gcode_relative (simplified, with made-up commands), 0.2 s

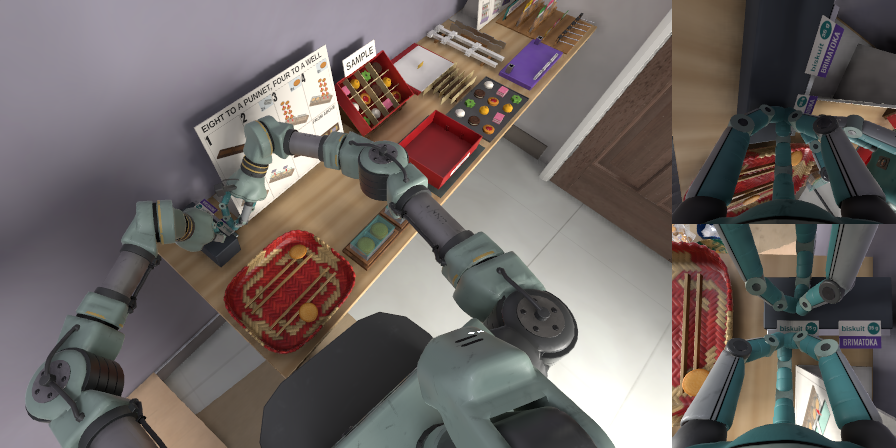R 624 -45 76, -11 56 -82, 93 -23 -29, 0, tips 0 -6 145, 4 3 145, -7 5 147. L 631 7 75, 23 -40 -89, 79 -45 41, 0, tips 0 5 147, 6 -2 146, -4 -3 146. Base. Camera 109 100 873, 38 -37 -85, -63 -77 5

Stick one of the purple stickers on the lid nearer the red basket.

T1 G91 G1 X0.1 Y0.2 Z0.8 A0.0 B0.0 C0.0 S33.7
T2 G91 G1 X-0.1 Y0.2 Z-4.1 A0.0 B0.0 C0.0 S39.0
